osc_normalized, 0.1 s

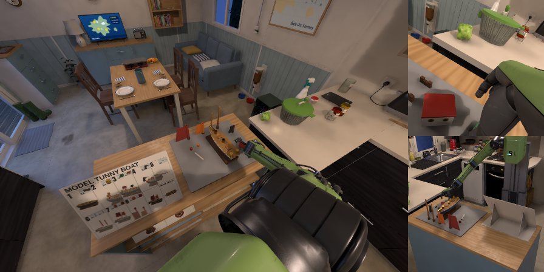R 355 -608 60, 24 -11 -96, 1 -99 12, 42, tips 15 8 125, 15 86 126, 7 44 74, -10 40 66. Base. Head -37 49. Camera 112 -47 794, 53 -39 -75, -60 -80 0

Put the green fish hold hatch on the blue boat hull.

[-0.016, -0.002, 0.010, 0.005, 0.075, -0.079, 0.13, 0.000, 0.000, 0.000, 0.000, 0.000, 0.000, 0.000, 0.000, 0.000, 0.000, 0.000, 0.000, 0.000, 0.000, 0.000, 0.000, 0.000]
